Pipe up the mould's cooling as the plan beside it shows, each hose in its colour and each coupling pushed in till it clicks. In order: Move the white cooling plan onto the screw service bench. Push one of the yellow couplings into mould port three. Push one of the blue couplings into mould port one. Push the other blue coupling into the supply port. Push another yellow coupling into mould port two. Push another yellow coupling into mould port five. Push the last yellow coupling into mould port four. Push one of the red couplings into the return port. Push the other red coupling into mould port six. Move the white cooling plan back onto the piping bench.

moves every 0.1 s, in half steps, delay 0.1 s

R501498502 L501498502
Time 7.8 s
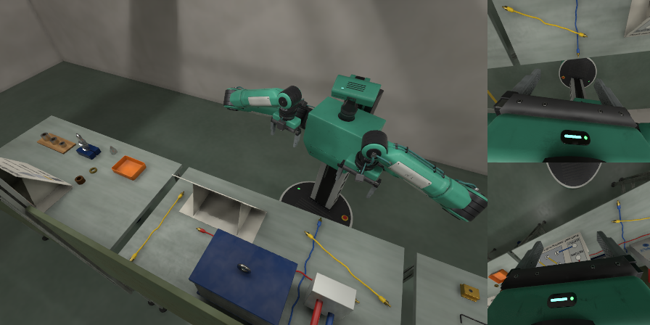C548 R537690458500600499574500433110e480678519 L594690391500600500425500566110e673677368

R501496502 L501496502
R502490504e499494498 L502490504e497492499
R502482504e499484498 L502480504e497482499
R502472504e497474499 L500472504e497474499
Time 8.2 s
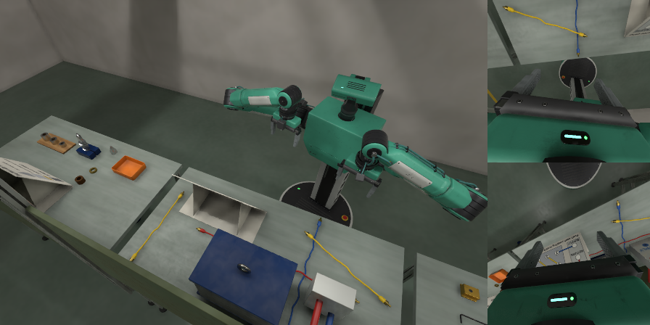C548 R537688458500600500574500433110e480676519 L594688391500600500425500566110e673675368

R499464503e499468498 L501464502e497466499
R499456503e499462498 L501456502e497460499
R501450502e501456497 L501448502e496456500
R502446504e503454496 L500444504e494454501
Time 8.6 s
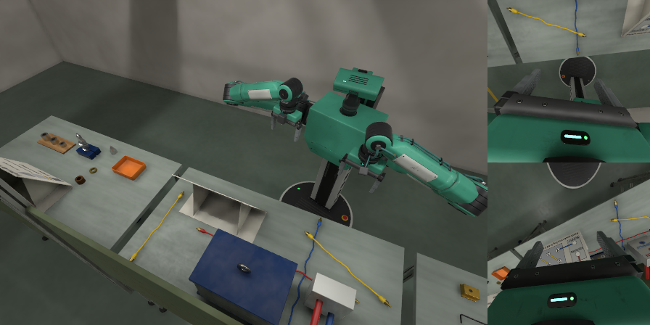C548 R537679458500600500574500433110e480667519 L594679391500600500425500566110e673666368

R502450504e501458497 L502450504e496456500
R501456502e499460498 L502458504e497460499
R501458502e499460498 L501460502e497460499
R501458502e499460498 L501458502e497460499
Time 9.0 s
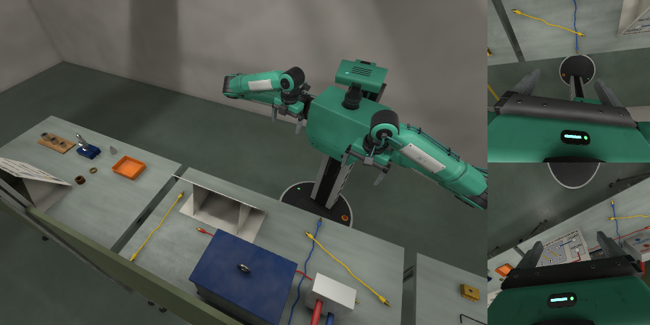C548 R537669458500600500574500433110e481658519 L594669391500600500425500566110e672657368

R502456504e499460498 L501454502e497458499
R502458504e499460498 L502456504e497460499
R502456504e499460498 L502456504e497460499
R501456502e499462498 L501458502e497460499
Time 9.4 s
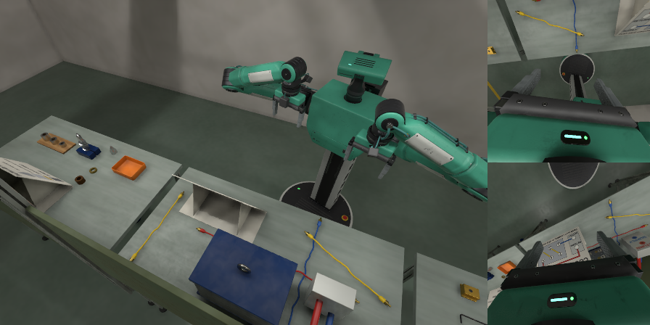C548 R537660458500600500574500433110e481648519 L594660391500600500425500566110e672648368

R501458502e499462498 L499460503e497462499
R501462502e499464498 L499460503e496462497
R501458502e499462498 L502456504e496460497
R500454504e499460498 L502454504e497458499
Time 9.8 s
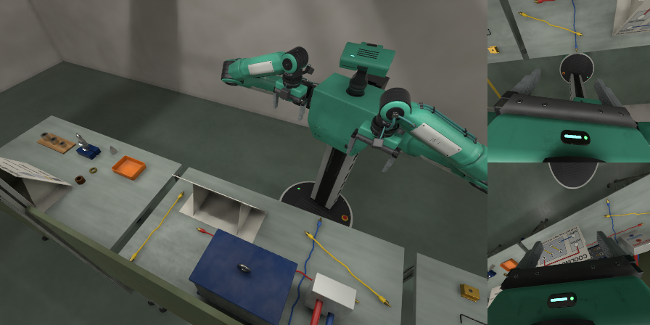C548 R537651457500600500574500433110e481640519 L594651391500600500425500566110e672639368

R502456504e499460498 L502458504e497460499
R502456504e499460498 L502456504e497460499
R501456502e499460498 L501456502e497460499
R501458502e499462498 L501456502e497460499
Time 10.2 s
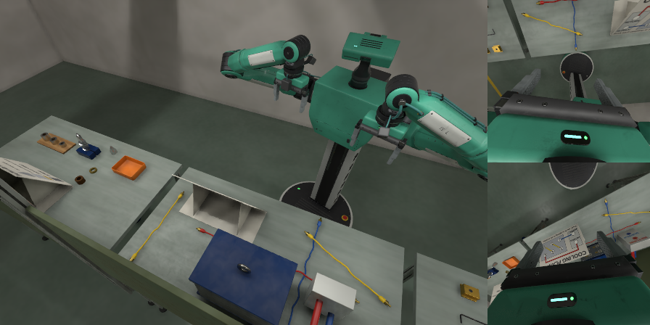C548 R537642458500600499574500433110e481631519 L594642391500600500425500566110e672630368

R502460504e499462498 L501458502e497460499
R502460504e499462498 L500458504e497460499
R502458504e499462498 L500458504e497460499
R500458504e499462498 L502460504e496462497
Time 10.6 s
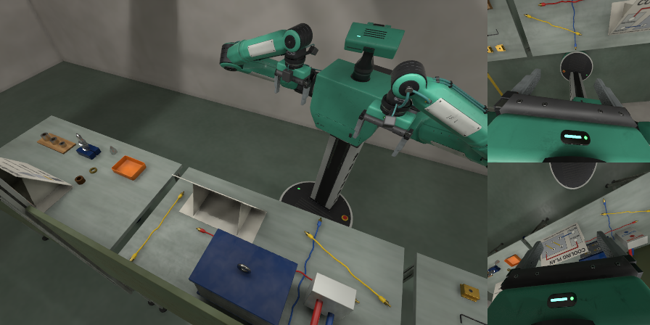C548 R537634458500600500574500433110e481622519 L594633391500600500425500566110e672621368

R499456503e499460498 L502458504e496460497
R501456502e499460498 L501456502e497458499
R502460504e499462498 L501458502e497460499
R502466504e497466499 L502466504e499464498
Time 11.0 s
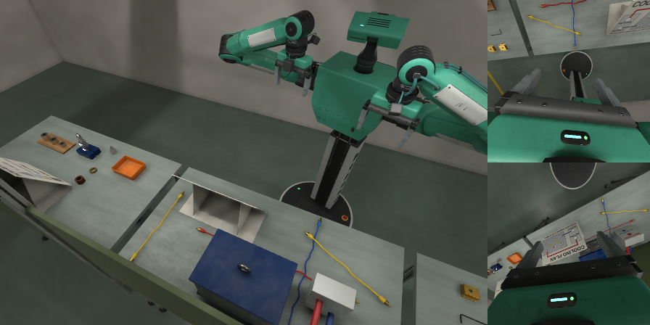C548 R537625458500600500574500433110e481613519 L594625391500600500425500566110e672612368

R501476502e497474499 L502476504e500472496
R501486502 L501484502e498486496
Le497496499
hold
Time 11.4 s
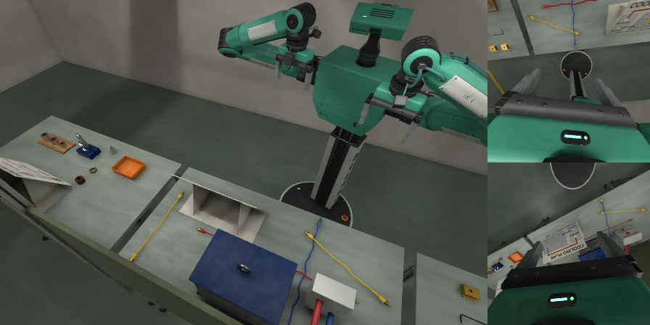C548 R537622458500600499574500433110e480609519 L594622391500600500425500566110e673608368

R502496504 L500496504
hold
hold
L502498504 B501499501
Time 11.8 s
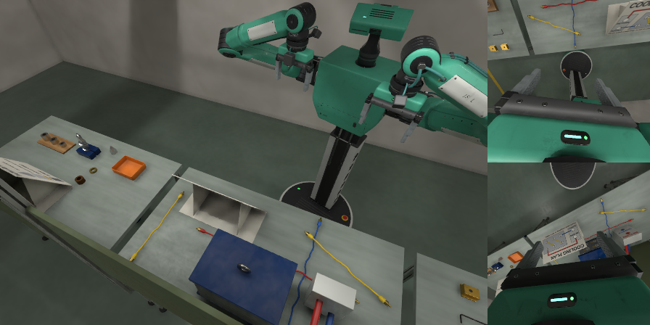C548 R537621458500600499574500433110e480609519 L594621391500600500425500566110e673608368

B504493505
B509483512
B515472519
B521462525
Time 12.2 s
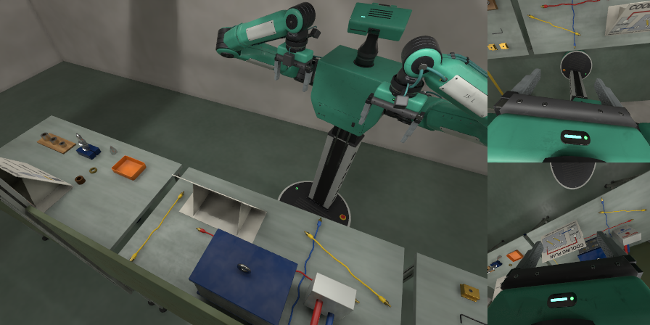C548 R533621456499600500577500436110e473609516 L592621391499600500423499564110e670608371

B526454531
B530449535
B532446538
B533444539
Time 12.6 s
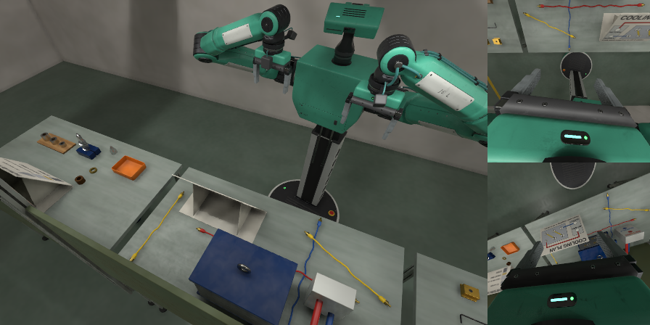C548 R513621452500600499583499444110e449609505 L578621393500600500417500556110e660608381

B532445539
B530448537
B527452534
B524458529
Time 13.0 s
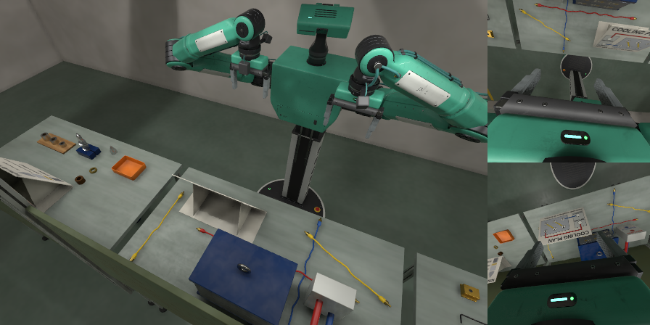C548 R495621444500600500588500453110e426609490 L566621393500600500411500546110e649608390

B519467522
B513478515
B506488508
hold
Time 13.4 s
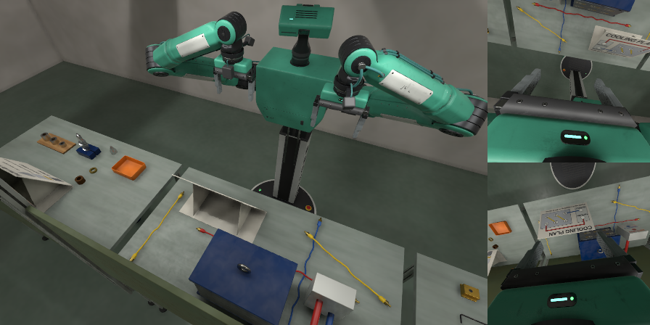C548 R486622440501600500591499458110e415609482 L560621393500600500409500542110e644608394

hold
hold
hold
hold
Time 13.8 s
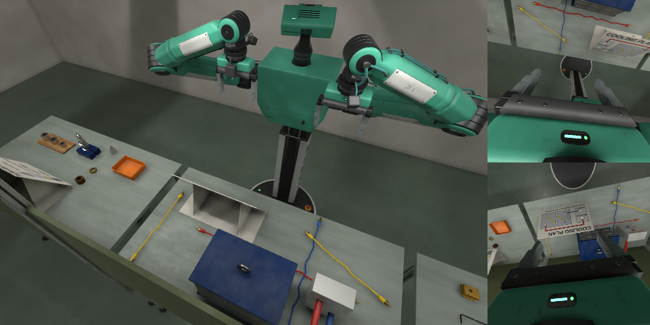C548 R488621440500600499591500458110e415609483 L562621393500600500409500542110e643608394

hold
hold
hold
hold
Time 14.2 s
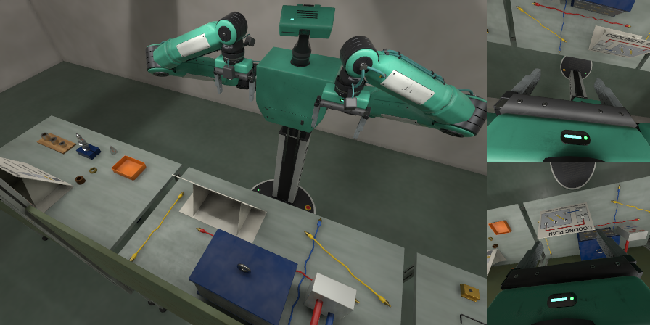C548 R487621440500600500591500458110e415609483 L561621393500600500409500542110e643608394

hold
E494510
E480534
E463561
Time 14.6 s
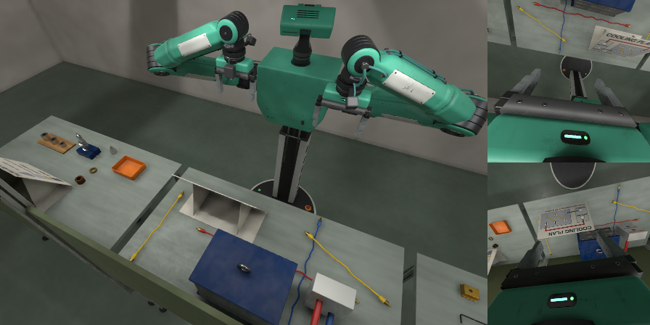C548 R487621440500600500591500458110e415609483 L561621393500600500409500542110e643608394

E453577
E457570
E472546
hold
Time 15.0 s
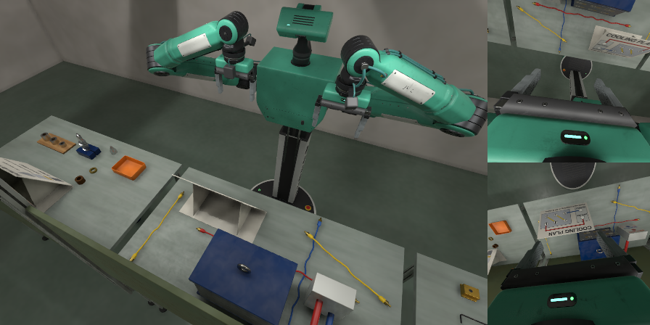C548 R487621440500600500591500458110e415609483 L561621393500600500409500542110e643608394

hold
hold
hold
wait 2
R488526492501504502492e491500515
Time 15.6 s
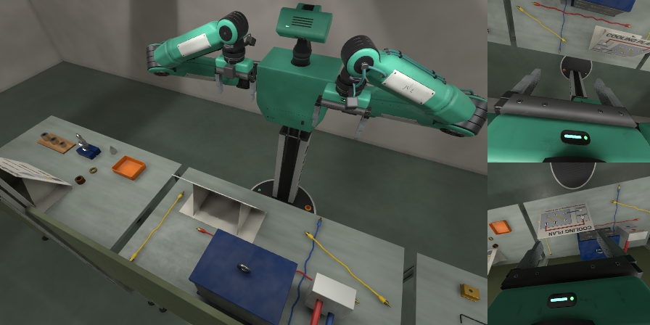C548 R487621440500600500591500458110e415609483 L561621393500600500409500542110e643608394

R475556479503512503484e485494531
R462578469509526505500e488480541
R456588465512542508492e497470537
R453594464515554509500e501488513
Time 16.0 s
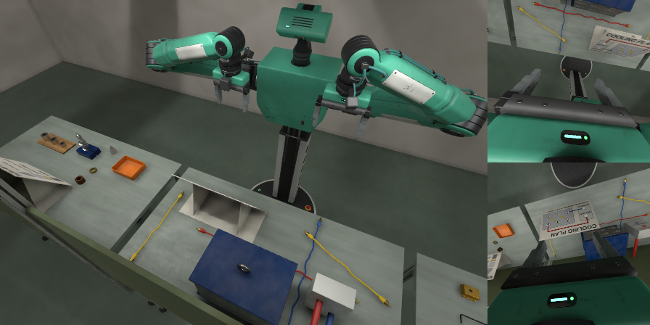C548 R481634434497600505584505446086e413605490 L561621393500600500409500542110e643608394

R455596463517558508492e499516487
R455596463520560506500e496532473
R457596463522560505492e497538469
R457594464521560502500e495542469
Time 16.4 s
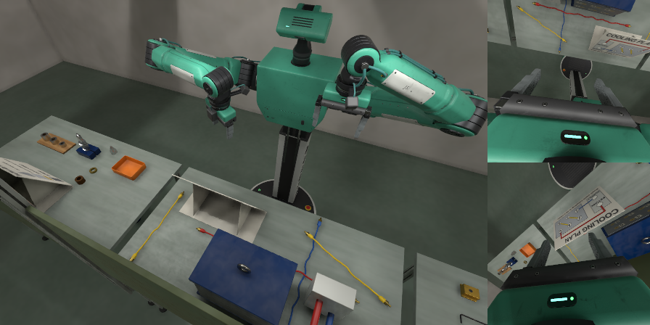C548 R471655426498598520552519417070e413610486 L561621393500600500409500542110e643608394

R460594465520558500500
R460594465519560498500
R461594463520560495500
R463592462519558494500e496558473
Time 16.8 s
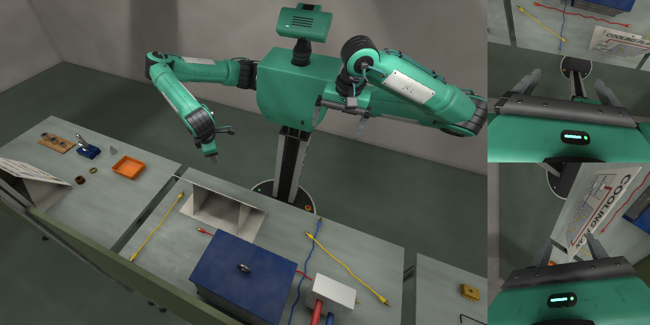C548 R462676417511593534512532406070e411621481 L561621393500600500409500542110e643608394

R464594459518558492500e497560475
R467592460515558489500e497558479
R471590465513554490500
R479584474509540491500
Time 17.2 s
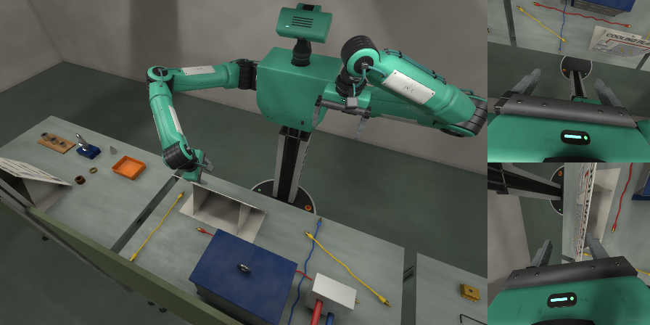C548 R454696408534587536476545414070e410633477 L561621393500600500409500542110e643608394

R491576484506526493500
R504562498500514496500
R512546508499508498500
R510524508
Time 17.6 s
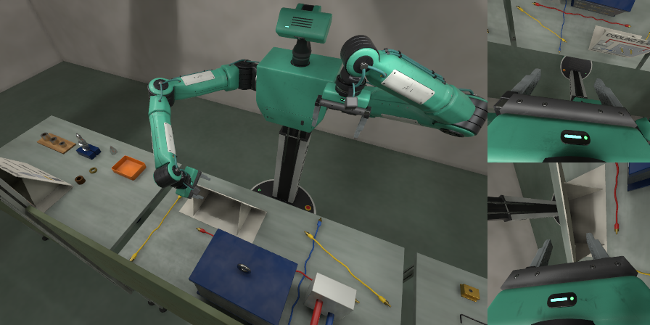C548 R452712405544584533463550422070e409642476 L561621393500600500409500542110e643608394

hold
hold
hold
hold
hold
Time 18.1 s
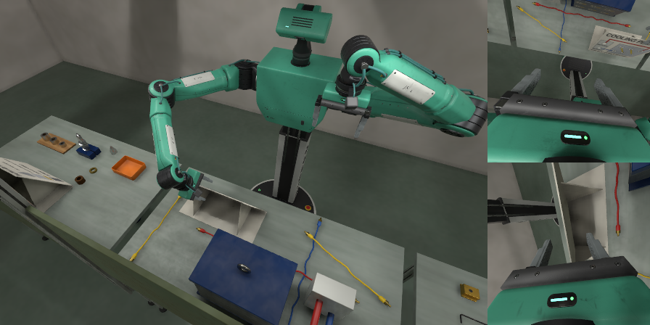C548 R453714406544584532463550422070e409643476 L561621393500600500409500542110e643608394

R502496504
hold
hold
hold
R514520511500500500503
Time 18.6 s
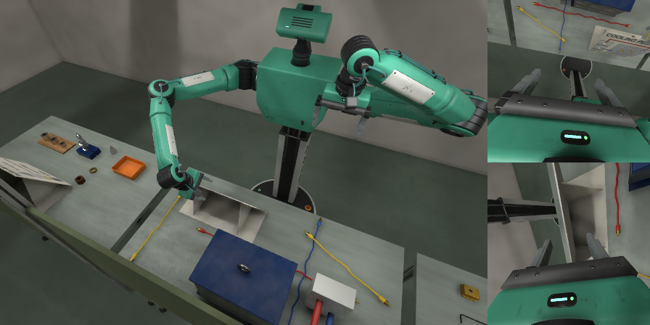C548 R453714406544584532463550422070e409643477 L561621393500600500409500542110e643608394

R524542520500500500482
R529550524e502518495
R525544521500500500465
R521536517
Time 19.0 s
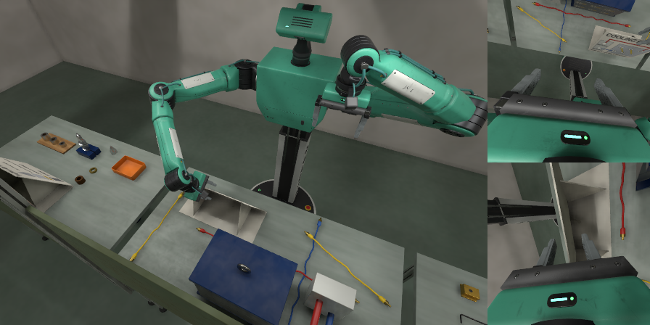C548 R458723410544584533463550422034e409646477 L561621393500600500409500542110e643608394

R516528515
R509514509
hold
hold
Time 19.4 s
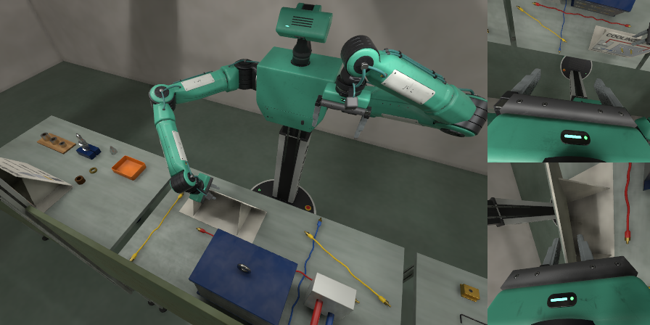C548 R460727411544584533463550422035e409648477 L561621393500600500409500542110e643608394

R501498502500500500465
hold
hold
R501498502
hold
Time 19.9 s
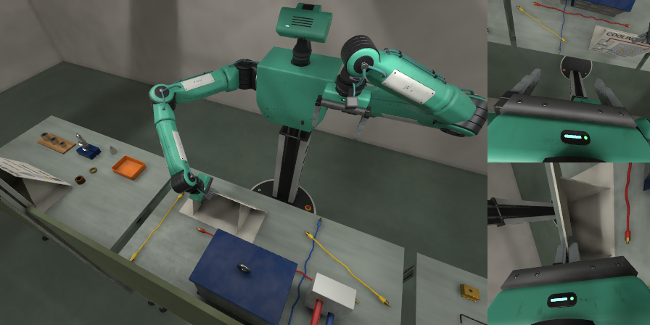C548 R460727411544584533463550422003e409648477 L561621393500600500409500542110e643608394

hold
R499478503
R491456504
R467444509
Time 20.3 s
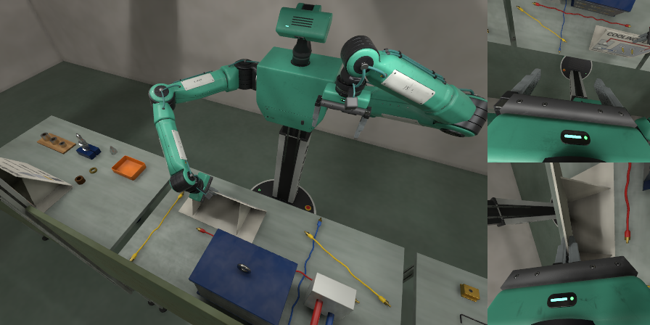C548 R459723411544584532463550422003e408646478 L561621393500600500409500542110e643608394

R439448517
R414464519500508500500e479488540
R398484522500518500500e476494548
R393496525500534500500e471504562
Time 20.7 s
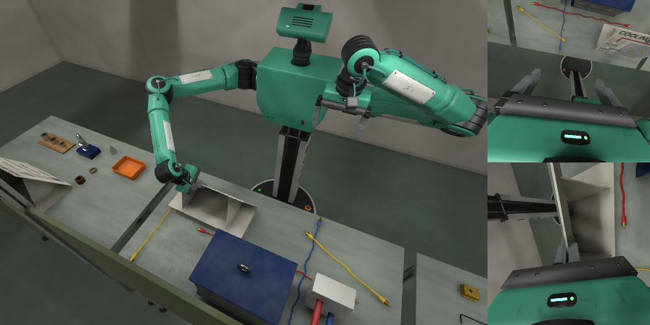C548 R442716415546584529458550424003e403643487 L561621393500600500409500542110e643608394

R398498527500546500500e470506573
R402498527500550500500e473508572
R403496529503550501500e480502566
R404496531503552501500
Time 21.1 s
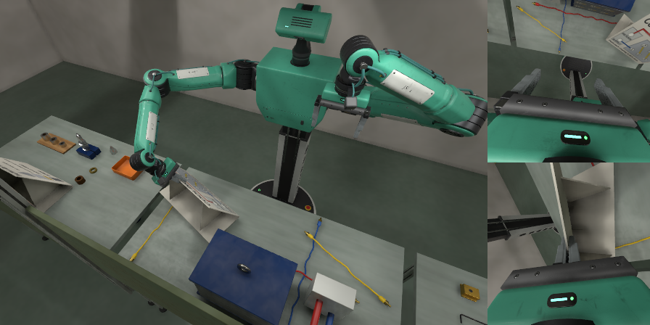C548 R420716420554584511434550444003e397643504 L561621393500600500409500542110e643608394

R409496531503552501500
R409496531502552499500
R409496533500550500500
R410498534501550502500
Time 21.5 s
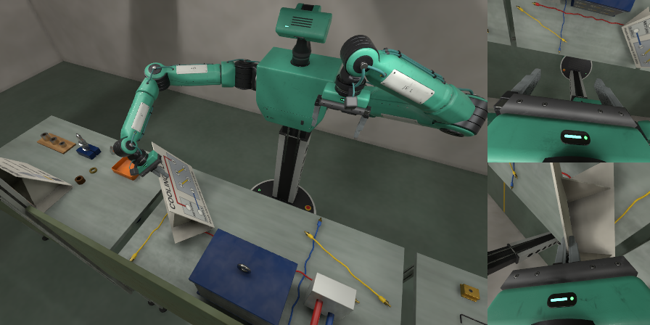C548 R400716427554584490417550474003e394645520 L561621393500600500409500542110e643608394

R413496535503552501500e497502556
R415496535502552499500e500500553
R417496536500552500500e500500548
R419496535500552500500
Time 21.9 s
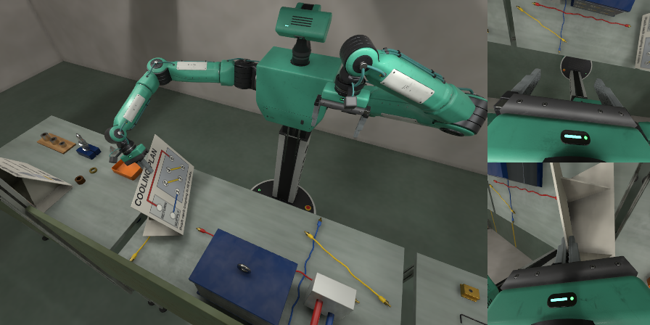C548 R380716434546584470414550508003e394646534 L561621393500600500409500542110e643608394

R419494535500550500500
R414496533500542500500
R409498531500530500500
R416508523502516499500
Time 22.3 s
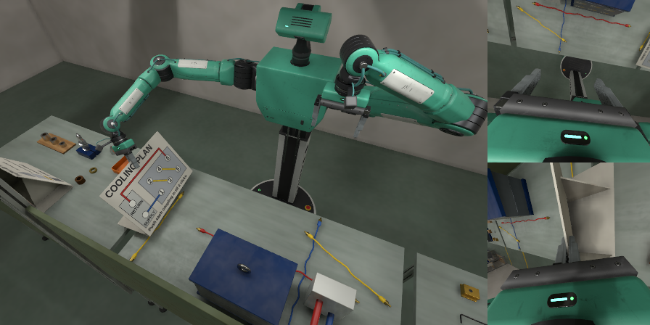C548 R361716442534584457420550534003e394647540 L561621393500600500409500542110e643608394

R431520516
R452532511
R472538506
R490534507
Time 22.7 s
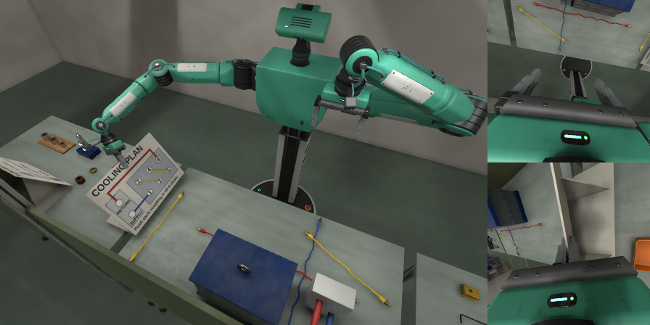C548 R349723444533584457421550536003e393650533 L560621393500600500409500542110e643608394

R500526504e499506478
R503512503
hold
hold
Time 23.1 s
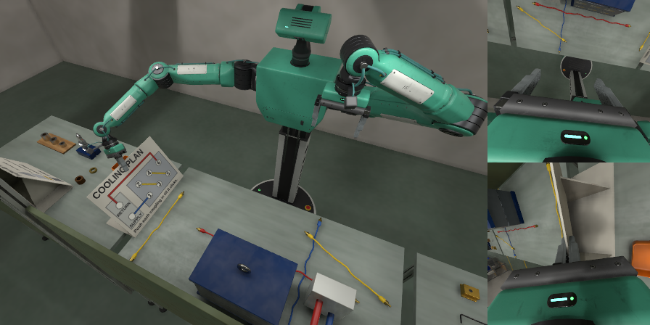C548 R348727444533584456421550536003e393651532 L561621393500600500409500542110e643609394

R503500503
R503500503502502499540 L503506501
R505500502502502499540 L506536499500504500500e518500505
R502496504502500499540 L510570498498508501500e537502514
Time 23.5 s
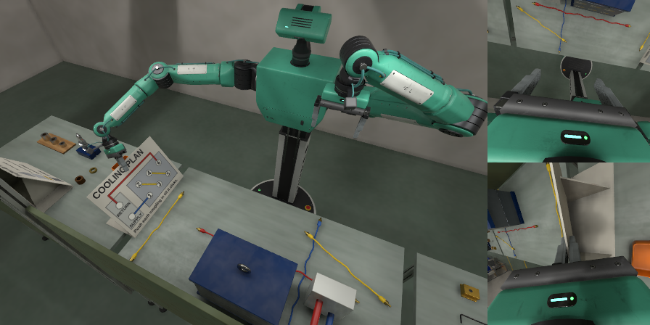C548 R348727444532584456421550536026e393651532 L561624393500600500410500543110e645609394

R494474511500500500524 L514600496497522503500e544520511
R487450524 L515620495494536505500e541550499
R482426532 L515628495492548506500e538568492
R478416534 L514630496493556508496e539576493
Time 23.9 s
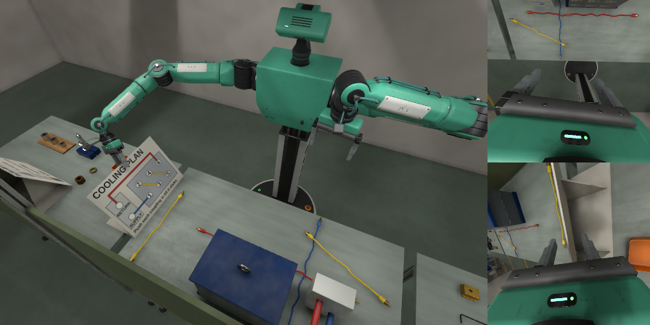C548 R345719448532584456421550536050e394648535 L563649391497600496422500563110e654617395

R478414530 L513630494493558510500e541576499
R485420525 L513628494493558510489e541576503
R490428518 L513628494494558511500e542574510
R495440513 L511628495495558513489e537570514
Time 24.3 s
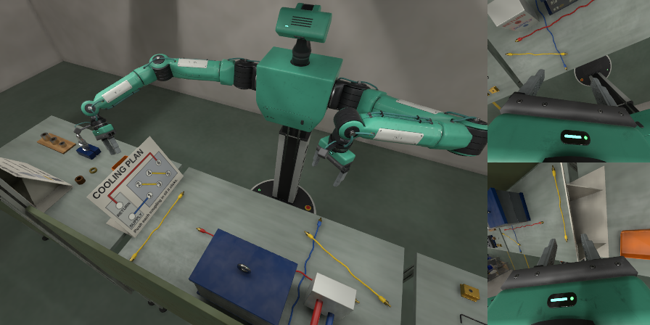C548 R341702454532584456421550536050e394644539 L564677390488599495457500590095e663633396

R499464507 L511628495497558512500e538566516
L511628495497558512489e532560516
L513628494497558512500e523552516
R503498501 L513628494499558512489e518548511
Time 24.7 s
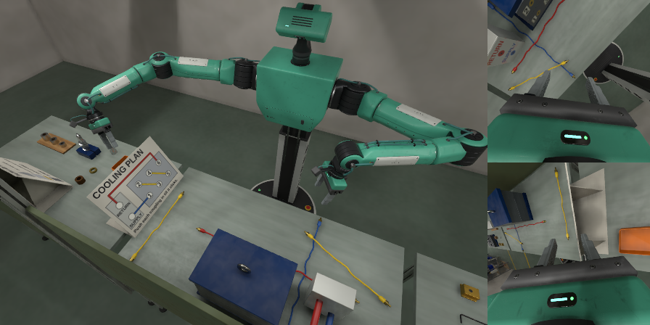C548 R341698455533584456421550536050e394643539 L566706389479598500499500600073e670646399

L511628495501558513500e510546507
L511628495501558513490e497544499
L513628494503558512500e487540491
L513628494503558512493
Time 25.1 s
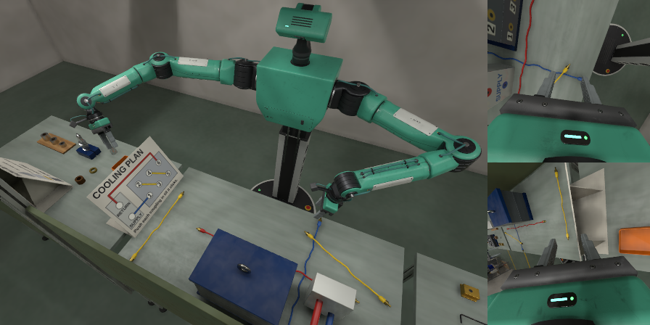C548 R341697455533584456421550536050e394643539 L568734387473596513542499591052e670656399

L510626493505554511500
L510620493504548509500
L509608496503536507500
L510594498502524504500e463536482
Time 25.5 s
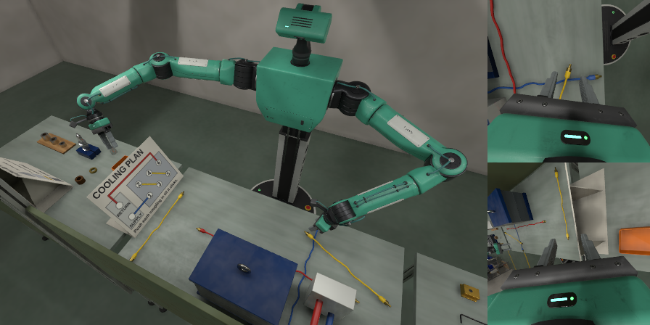C548 R341698454533584456421550536050e394643539 L570760386474593526571499571045e664667396

L507574497499512503500
L505556498498504501500
L506532499
L504510500
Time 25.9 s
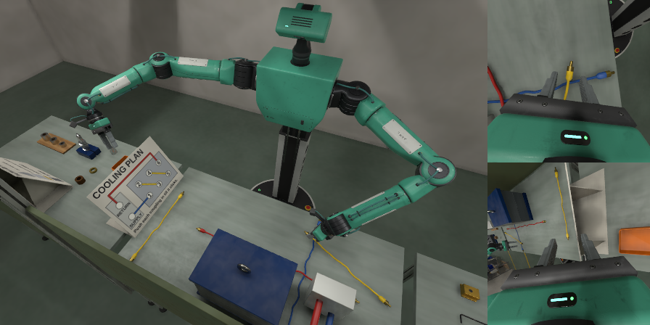C548 R341698455533584456421550536050e394643539 L571773385475593528575500567045e659671394

hold
hold
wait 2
R506496499 L503496501
hold
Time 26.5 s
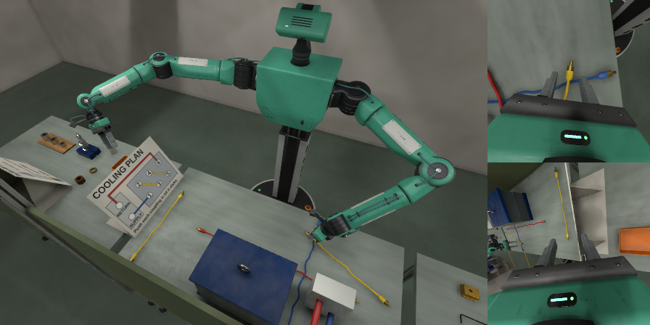C548 R341698454533584456421550536050e394643540 L571773385475593528574500567045e659671394

hold
hold
L502526505500500500488
L503552512500498500500
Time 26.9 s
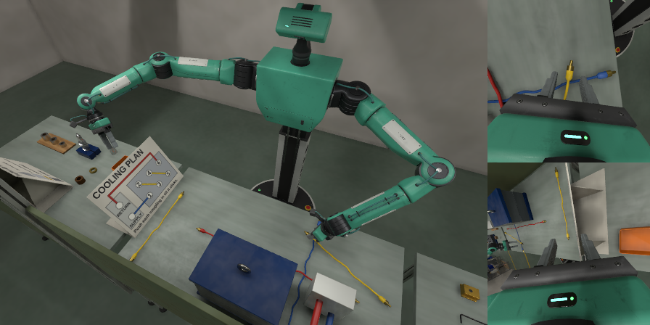C548 R341697454533584456421550536050e394643540 L571774385475593528574500567045e659672394

L503554512
L502538505
L502520504
hold
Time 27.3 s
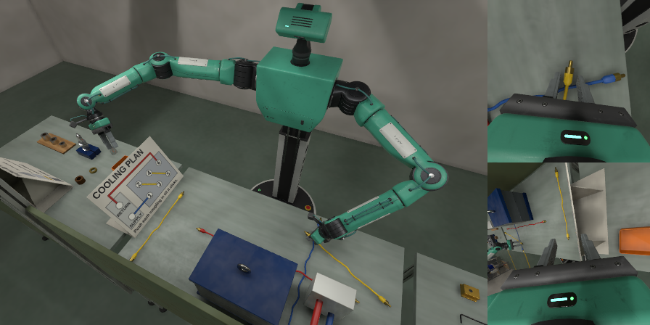C548 R341697454533584456421550536050e394643540 L571783387475593528574500567033e656677394

hold
L501498502500500500467
hold
hold
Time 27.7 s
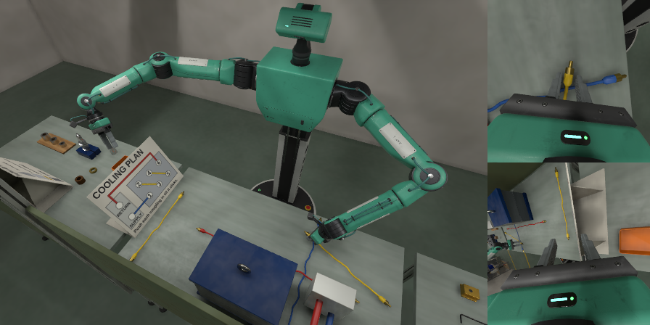C548 R341697454533584456421550536050e394643540 L571783387475593528574500567017e656677394

hold
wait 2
L489468509
L473436517e498472490
L454412523500496500500e493464485
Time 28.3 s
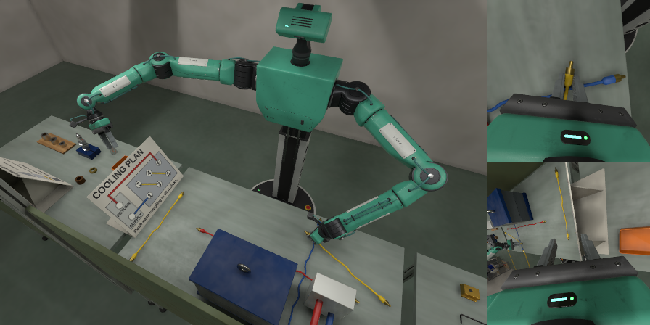C548 R341697454533584456421550536050e394643540 L569779388475593527574500568017e657674393

L439404530501490502500e486470484
L429400532501476502500e484468483
L427402533502464499500e478470481
L424402535502456499500
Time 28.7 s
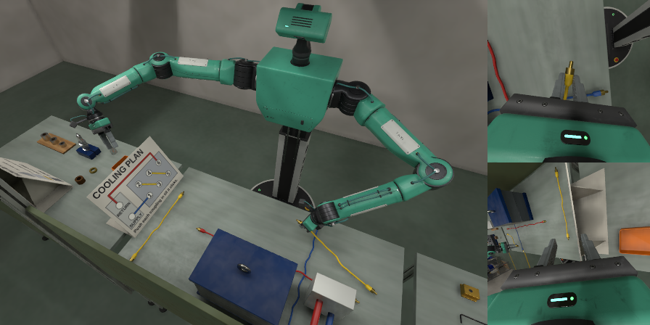C548 R341697454533584456421550536050e394643540 L555759394471593524564500577017e654667390

L422406536502454499500
L418406533500452500500
L418408528500452500500
L420408523502448499500
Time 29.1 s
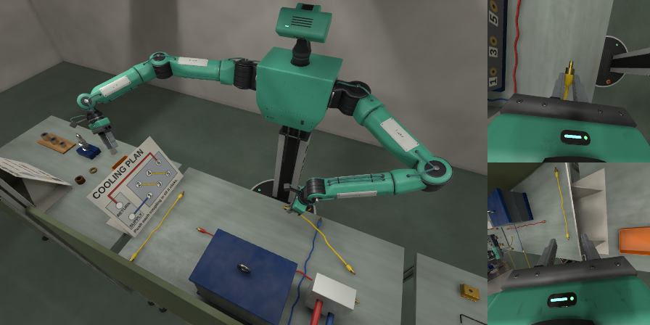C548 R341697454533584456421550536050e394643540 L538739401465593512535500594017e644663385

L427412518502442499500
L437422511500438500500e427474474
L450434505500434500500e431478479
L458444499500432500500e428482482
